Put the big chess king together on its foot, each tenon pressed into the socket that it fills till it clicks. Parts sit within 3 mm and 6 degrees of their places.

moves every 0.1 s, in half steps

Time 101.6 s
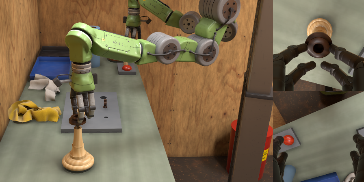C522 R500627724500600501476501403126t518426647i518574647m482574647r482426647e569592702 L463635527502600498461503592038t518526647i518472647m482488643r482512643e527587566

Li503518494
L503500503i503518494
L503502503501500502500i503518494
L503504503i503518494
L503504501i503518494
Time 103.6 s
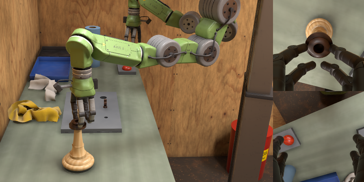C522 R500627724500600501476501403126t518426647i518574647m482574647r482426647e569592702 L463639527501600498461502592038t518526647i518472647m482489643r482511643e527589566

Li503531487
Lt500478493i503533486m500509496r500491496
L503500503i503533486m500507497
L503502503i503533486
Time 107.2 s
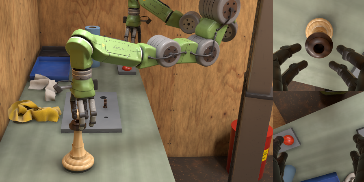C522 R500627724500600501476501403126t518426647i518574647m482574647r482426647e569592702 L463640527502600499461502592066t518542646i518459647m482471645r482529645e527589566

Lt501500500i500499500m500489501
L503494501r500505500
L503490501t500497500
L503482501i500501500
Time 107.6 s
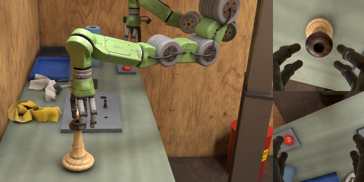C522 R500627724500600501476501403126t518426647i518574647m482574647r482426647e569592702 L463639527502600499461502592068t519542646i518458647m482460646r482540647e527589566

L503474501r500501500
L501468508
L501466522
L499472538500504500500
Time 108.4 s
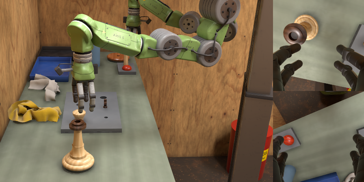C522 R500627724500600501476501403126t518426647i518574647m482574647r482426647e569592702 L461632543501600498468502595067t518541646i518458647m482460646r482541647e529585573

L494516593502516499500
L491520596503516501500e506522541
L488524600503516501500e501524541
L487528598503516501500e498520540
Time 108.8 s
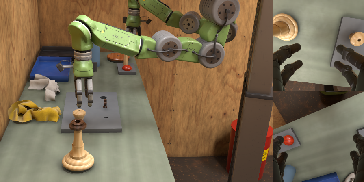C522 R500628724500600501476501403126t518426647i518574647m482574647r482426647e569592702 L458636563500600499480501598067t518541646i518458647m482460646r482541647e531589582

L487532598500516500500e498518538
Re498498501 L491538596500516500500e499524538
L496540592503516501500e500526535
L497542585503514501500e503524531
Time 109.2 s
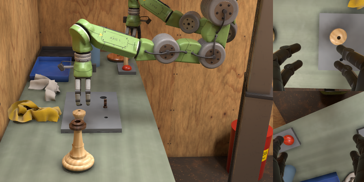C522 R500627724500600501476501403126t518426647i518574647m482574647r482426647e569592702 L456644583500600499491501600067t518541646i518458647m482460646r482541647e531594590

L496546574503512501500e500524529
Re496500502 L496548559501512502500e499528522
L498550540501510502500
L501548526501508502500
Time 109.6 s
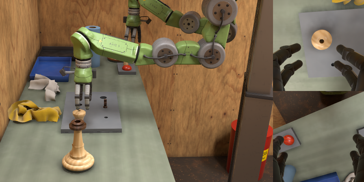C522 R500627724500600501476501403126t518426647i518574647m482574647r482426647e569592702 L455655594500600499499501600067t518541646i518458647m482460646r482541647e531599595

L502544514
L501536506
L501528502
L502518499
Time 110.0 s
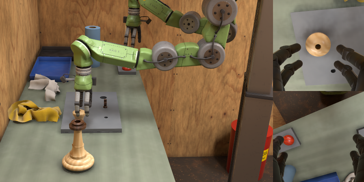C522 R500627724500600501476501403126t518426647i518574647m482574647r482426647e569592702 L454662595500600499500501600067t518541646i518458647m482460646r482541647e531603596

L502510499
L502504499
hold
hold
hold
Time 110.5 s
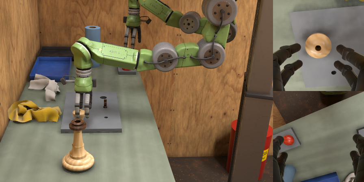C522 R500627724500600501476501403126t518426647i518574647m482574647r482426647e569592702 L454663595499600499500501600067t518541646i518458647m482460646r482541647e532604596

hold
hold
L502498499
L501498497
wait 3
L503502501t500494500i500506500m500506500r500494500
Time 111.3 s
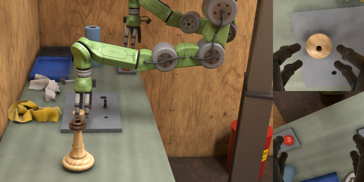C522 R500627724500600501476501403126t518426647i518574647m482574647r482426647e569592702 L454663595499600499500501600067t518541646i518458647m482460646r482541647e531604595

L503508503t500489500i500511500m500511500r500489500
L503508503t500488500i500512500m500512500r500488500
L503506501t500488500i500512500m500512500r500488500
L502504499t500498500i500502499m500501500r500499499
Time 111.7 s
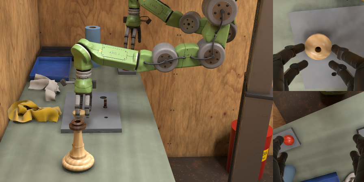C522 R500627724500600501476501403126t518426647i518574647m482574647r482426647e569592702 L454665595499600499500501600048t518531647i518467647m482473646r482528647e532604596

Lt500497499i500507498m500503499r500497499
L504502498t500494498i500513497m500506498r500493498
Lt500491498i500515497m500510498r500490498
Li500514497
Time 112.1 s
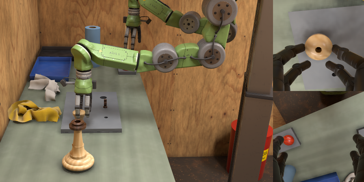C522 R500627724500600501476501403126t518426647i518574647m482574647r482426647e569592702 L454665595499600499500501600047t518531646i518468646m482479645r482521645e532605595

Lt500488498i500516497m500507499r500493498
hold
hold
hold
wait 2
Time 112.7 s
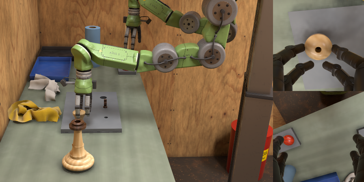C522 R500627724500600501476501403126t518426647i518574647m482574647r482426647e569592702 L454665595499600499500501600046t518530647i518468647m482484644r482516643e532605595

L502498499
L502496499
L502494499
L500492500
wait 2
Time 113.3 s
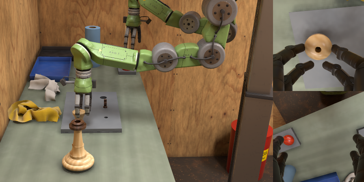C522 R500627724500600501476501403126t518426647i518574647m482574647r482426647e569592702 L454664595500600499500501600046t518530647i518468647m482484644r482516643e531604595

hold
L503492501
L503486501
L503482501
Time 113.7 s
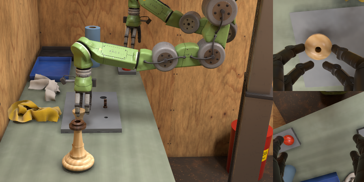C522 R500627724500600501476501403126t518426647i518574647m482574647r482426647e569592702 L454663595499600499500501600046t518530647i518468647m482484644r482516643e532604596

L502480499
L502474499
L502468499502498499500
L501462497500496500500
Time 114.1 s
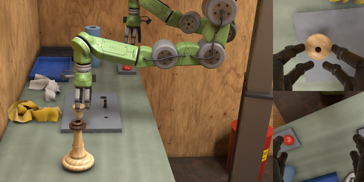C522 R500627724500600501476501403126t518426647i518574647m482574647r482426647e569592702 L454657595500600500499500600046t518530647i518468647m482484644r482516643e531601595

L502458495499494498500
L503452492499494498500
L502448486500492500500
L504444479500492500500e494476492
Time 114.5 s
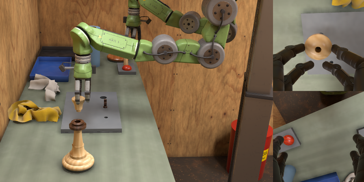C522 R500627724500600501476501403126t518426647i518574647m482574647r482426647e569592702 L454648593500600499494501600046t518530647i518468647m482484644r482516643e531596595

L505440472500492500500e492474488
L505440463500490500500
L509444456500490500500
L510450449500490500500
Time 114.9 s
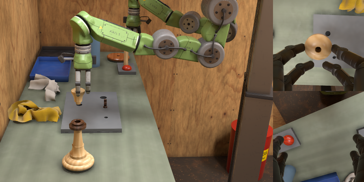C522 R500628724500600501476501403126t518426647i518574647m482574647r482426647e569592702 L455637586499600500488500599046t518530647i518468647m482484644r482516643e530590592

L510452445500490500500
L510454440499490498500
L510458440499490498500
L508462439500492500500
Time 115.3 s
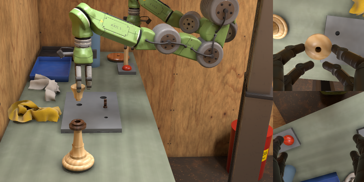C522 R500627724500600501476501403126t518426647i518574647m482574647r482426647e569592702 L457627573500600500480500598046t518530647i518468647m482484644r482516643e530584587

L508468439500492500500
L509470437500490500500e492484473
L510472434498490501500e492488473
L512474433498490501500e493486470
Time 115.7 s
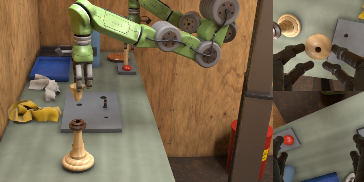C522 R500627724500600501476501403126t518426647i518574647m482574647r482426647e569592702 L458621559500600500474500596046t518530647i518468647m482484644r482516643e529580581

L513476432498490501500e493486470
L513480431500490500500
L512484429500490500500
L511486431498490501500
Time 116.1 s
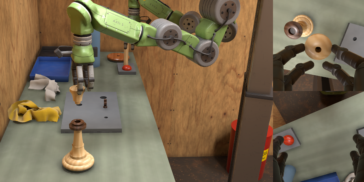C522 R500627724500600501476501403126t518426647i518574647m482574647r482426647e569592702 L460618546500600500468500595046t518530647i518468647m482484644r482516643e528577575

L511492436498492501500
L508496444498492501500
L508500450498494501500
L509504456498494501500
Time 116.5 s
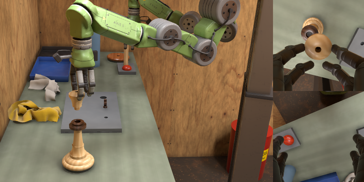C522 R500627724500600501476501403126t518426647i518574647m482574647r482426647e569592702 L461618534500600499462501593046t518530647i518468647m482484644r482516643e527575569

L508508464
L507512473e495514485
L507516481e497520488
L507516490e499520494
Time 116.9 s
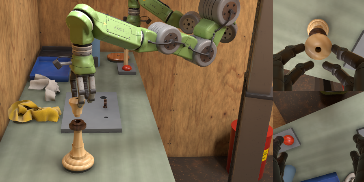C522 R500627724500600501476501403126t518426647i518574647m482574647r482426647e569592702 L463621527500600499461501592046t518530647i518468647m482484644r482516643e527578565

L505512498
L505508502
L503504503
hold
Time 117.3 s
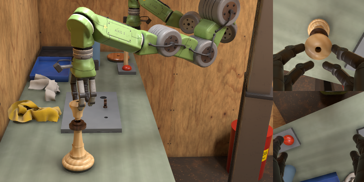C522 R500627724500600501476501403126t518426647i518574647m482574647r482426647e569592702 L463623527500600499461501592046t518530647i518468647m482484644r482516643e527580565

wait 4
L503496503
hold
hold
L503498503
hold
hold
L503500501
L503502501503500501500
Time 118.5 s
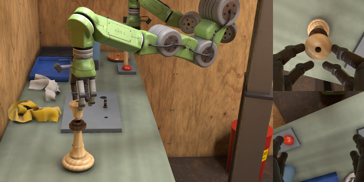C522 R500627724500600501476501403126t518426647i518574647m482574647r482426647e569592702 L463623527500600499461501592046t518530647i518468647m482484644r482516643e527580565

L503504501
L503504501500500500500
L503504503
L502506504
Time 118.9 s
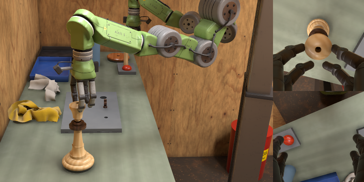C522 R500627724500600501476501403126t518426647i518574647m482574647r482426647e569592702 L463625527500600500461500592046t518530647i518468647m482484644r482516643e527581565

L502506504
L503508503
L503508503
L503508503
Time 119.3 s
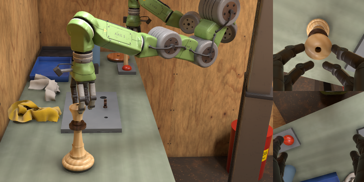C522 R500627724500600501476501403126t518426647i518574647m482574647r482426647e569592702 L463627527500600500461500592046t518530647i518468647m482484644r482516643e527582565

L503504501
L503502501
L503500501
hold
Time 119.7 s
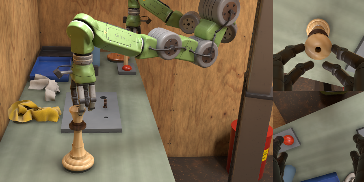C522 R500627724500600501476501403126t518426647i518574647m482574647r482426647e569592702 L463628527500600500461500592046t518530647i518468647m482484644r482516643e527583565

hold
Lt500483495i500524494m500507497r500493498
Lt500477492i500532490m500515493r500485494
Li500533490
Lt500475491i500536488m500512495r500488495
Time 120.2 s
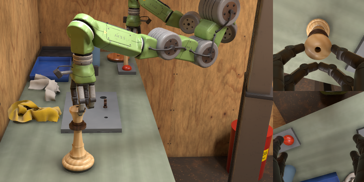C522 R500627724500600501476501403126t518426647i518574647m482574647r482426647e569592702 L463628527500600500461500592045t518529646i518468647m482494639r482506640e527583565

L503498501m500507497r500493497
L503500503
L503500503
L503502503
L503504501
L503504501
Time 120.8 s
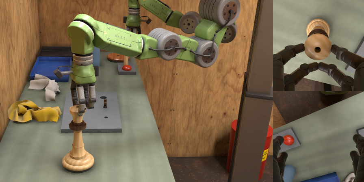C522 R500627724500600501476501403126t518426647i518574647m482574647r482426647e569592702 L463628527499600499461500592045t518529646i518468647m482494640r482506640e527583565

L503506501
hold
L503506503
hold
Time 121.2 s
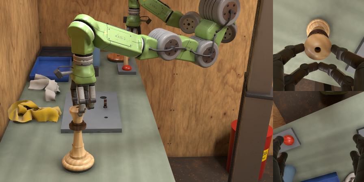C522 R500627724500600501476501403126t518426647i518574647m482574647r482426647e569592702 L463628527499600499461501592045t518529646i518468647m482494640r482506640e527584566

L503508501
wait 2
L503504503
L503502503
L503500503
L503496501
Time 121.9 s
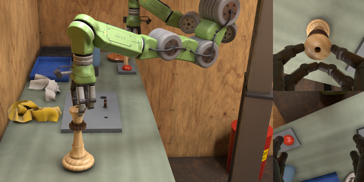C522 R500627724500600501476501403126t518426647i518574647m482574647r482426647e569592702 L463628527499600499461501592045t518529646i518468647m482494640r482506640e527583566

hold
L503494501
L503494503
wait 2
L503496503t500487497i500519496m500503499r500496499
L503498503t500501500i500501500m500501500r500499500
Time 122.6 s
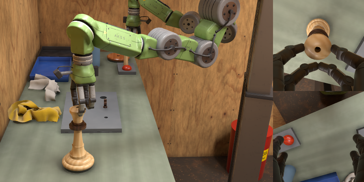C522 R500627724500600501476501403126t518426647i518574647m482574647r482426647e569592702 L463628527500600499461501592045t518529646i518468647m482494640r482506640e527583566

Li500499500m500499500r500501500
Lt500501500i500499500m500498500r500502500
Lt500501500i500499500m500498500r500502500
Lt500502500i500498500m500497500r500503500
Lt500509500i500492500m500483504r500517504
